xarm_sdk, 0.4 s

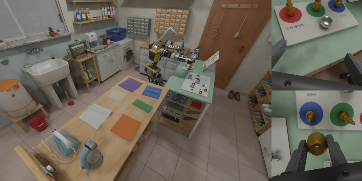R 448 -406 1002, 0 0 -100, 78 63 0, 37. L 519 -142 951, -11 -77 -63, -99 14 0, 110. Base. Camera -1332 -1322 1797, 44 64 -63, 83 -56 1
right.set_servo_cartesian([448.0, -406.5, 1002.4, -180.0, -0.2, 129.1])
right.set_gripper_position(283)
left.set_servo_cartesian([519.3, -142.0, 951.4, -179.9, -50.9, -98.3])
left.set_gripper_position(850)
base.move(0.0, 0.0, 0.0)

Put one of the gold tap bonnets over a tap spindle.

right.set_servo_cartesian([507.0, -368.0, 1004.5, -180.1, 0.1, 146.5])
right.set_gripper_position(244)
left.set_servo_cartesian([519.2, -141.8, 951.7, -179.9, -51.0, -98.4])
